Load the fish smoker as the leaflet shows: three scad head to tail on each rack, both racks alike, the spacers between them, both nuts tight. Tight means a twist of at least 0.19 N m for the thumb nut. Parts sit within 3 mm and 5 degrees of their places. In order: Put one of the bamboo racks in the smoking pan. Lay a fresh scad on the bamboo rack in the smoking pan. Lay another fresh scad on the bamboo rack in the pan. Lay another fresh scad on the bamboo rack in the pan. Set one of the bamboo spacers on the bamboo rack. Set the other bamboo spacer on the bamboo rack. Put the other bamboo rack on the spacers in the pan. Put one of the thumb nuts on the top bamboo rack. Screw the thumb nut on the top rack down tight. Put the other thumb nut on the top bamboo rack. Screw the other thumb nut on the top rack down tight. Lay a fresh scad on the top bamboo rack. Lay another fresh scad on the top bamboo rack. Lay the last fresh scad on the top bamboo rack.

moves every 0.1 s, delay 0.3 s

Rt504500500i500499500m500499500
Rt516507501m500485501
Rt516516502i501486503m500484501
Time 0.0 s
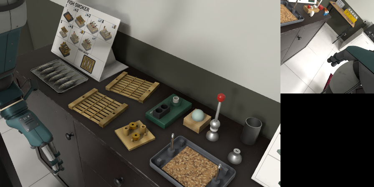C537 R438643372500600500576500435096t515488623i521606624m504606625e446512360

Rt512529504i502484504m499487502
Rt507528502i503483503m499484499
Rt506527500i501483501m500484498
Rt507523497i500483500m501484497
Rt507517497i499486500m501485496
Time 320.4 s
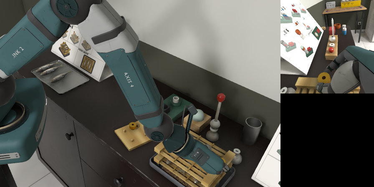C537 R558658381558565549555513417012t515528624i515565625m507545562e470544384

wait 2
Rt501506498i501492498
Rt500499500i500499500
Rt500498500i500502500
Rt500496500i500504500
Rt500494500i500506500m500499503
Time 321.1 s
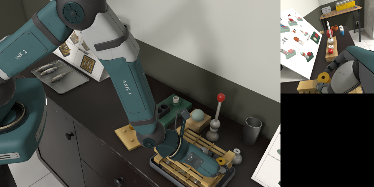C537 R558658381565558549553513416013t515527624i515566625m507545562e471546383

R500500501500500500500i500506500m500499506
Ri500504500m500500507
Ri500501500m500500506
R501499500498498503500m499500506
R502499500494495509500
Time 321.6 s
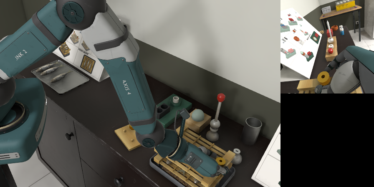C537 R557658382564558550553513416022t515521624i515573625m507544568e471546384

R502498500491492514500
R502498500489489516500m500500502
R503497500488487515500
R503497501488486514500
R503497501488484514500
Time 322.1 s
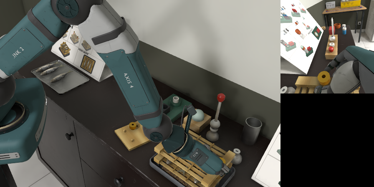C537 R558658382547575548560513421023t515521624i515573625m506544573e468542384

R504498501487482513500
R504498502487480512500
R504499502487479510500
R503499502486477508500
R502499503486476507500
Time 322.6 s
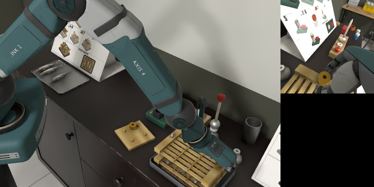C537 R558658382512593536579513440023t515521624i515573625m506544574e467542385

R502499503487476506500
R502500503487475505500
R501500503486474503500
R500500503486475501500
R500500504487475500500
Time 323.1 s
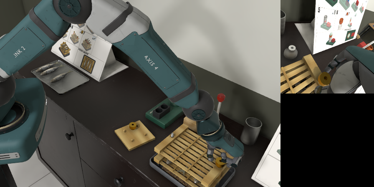C537 R558658382489599510597513478023t515521624i515573625m506544574e470544386

R500500504486475500500
R499501503486475498500
R499500503486476497500
R498500504486477495500
R498500503486478494500
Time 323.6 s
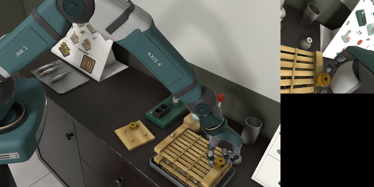C537 R558658382492597478597513523023t515521624i515573625m506544574e470544388

R497501502486480493500
R497501502486481492500
R497502502487483491500
R497502502487485490500
R496502501487486489500
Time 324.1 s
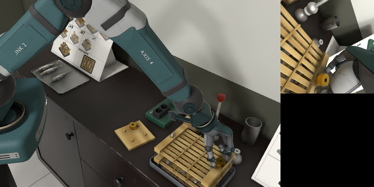C537 R558658383518587454582513556023t515521624i515573625m506544574e468541390

R497502500488488489500
R498501500491492492500
R499501500496496496500
hold
hold
